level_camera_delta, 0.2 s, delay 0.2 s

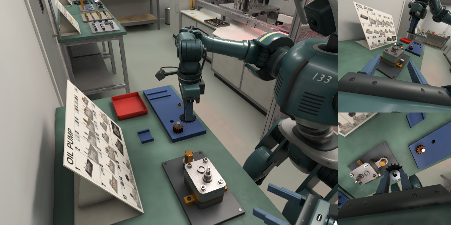R 52 433 610, 0 100 0, -8 0 100, 27. L 222 493 333, -75 13 65, 66 1 75, 75. Base. Camera 631, -1 57 82, 100 2 0

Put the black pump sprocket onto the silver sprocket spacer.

R532503385499499500491 L500500500500500500500 B500500500
